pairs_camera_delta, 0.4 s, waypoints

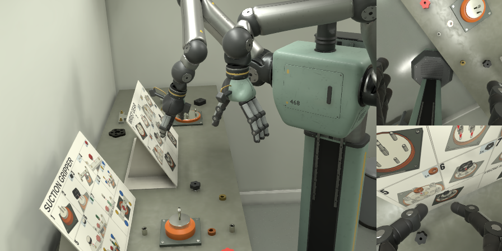R -78 15 1533, -26 80 54, 32 -45 83, 30, tips 0 -25 145, 23 101 131, 0 23 146, -23 101 131. L 136 5 1199, 5 91 41, -77 -23 60, 126, tips 0 76 145, 23 -74 147, 0 -74 147, -23 -74 147. Base. Camera 826, -5 -91 -41

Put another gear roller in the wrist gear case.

R: position x=+1 y=-1 z=+1 rotation rx=-0.1 ry=+0.0 rz=+0.1 grip=+1 thumb thumb_x=+0 thumb_y=+0 thumb_z=+0 index index_x=+0 index_y=+2 index_z=-2 middle middle_x=+0 middle_y=+0 middle_z=+0 ring ring_x=+0 ring_y=+2 ring_z=-2 | L: position x=+1 y=-2 z=+2 rotation rx=-0.2 ry=+0.1 rz=+0.1 | base forward=+64 left=+66 turn_left=+7.3
